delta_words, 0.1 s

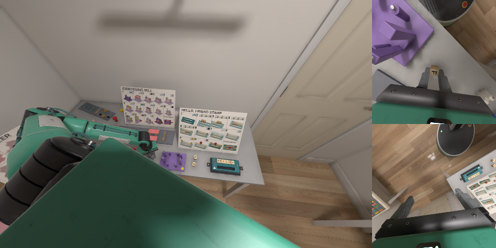R 530 328 37, 0 100 0, -88 0 48, 110. L -234 790 356, 0 100 0, -91 0 -42, 23. Base. Head 29 52. Camera 822, 0 78 62, 100 0 0

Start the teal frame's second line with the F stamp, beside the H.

R right 0 tipaway 0 L left 1 up 8 tipaway 0 close 23 B500500500
